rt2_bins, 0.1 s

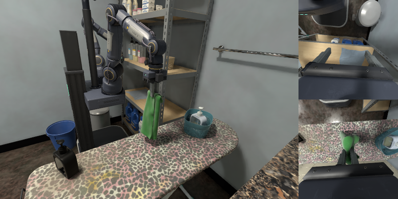R 141 -583 935, 0 0 -100, 100 3 0, 13. L 281 261 898, 0 0 -100, 0 100 0, 110. Camera -237 -1126 1197, 50 77 -41, 85 -53 4

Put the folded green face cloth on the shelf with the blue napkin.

0 133 134 128 128 128 128 237 128 128 128 128 128 128 0
